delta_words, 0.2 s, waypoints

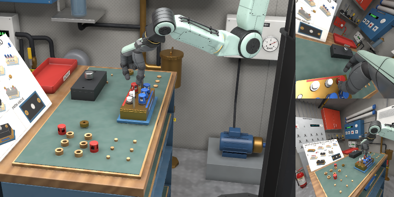R -48 598 1435, -1 100 2, -68 -2 73, 22, tips 19 28 149, 20 85 150, 8 53 83, -13 48 77. Base. Camera 720, 0 43 90, 100 -1 0

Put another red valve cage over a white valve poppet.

R left 20 up 2 near 18 ccw 9 open 1t500500500i500500500m500500502r500500502
